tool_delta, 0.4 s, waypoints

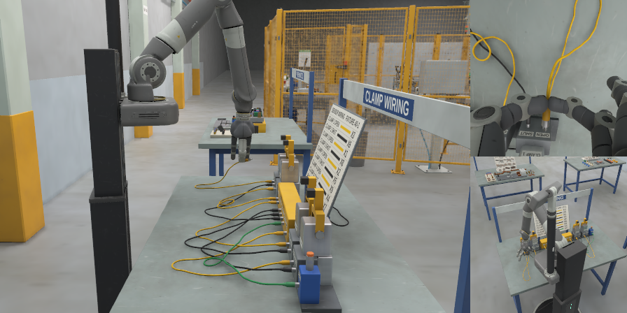R 26 422 1762, -4 100 0, -4 0 100, 0, tips 0 -13 158, 30 96 175, 0 8 160, -30 97 175. Base. Camera 1409, 0 22 97, 100 0 0

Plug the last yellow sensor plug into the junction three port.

R514398497500496501500t500505498i500498501m500493496r500498501 B500500500
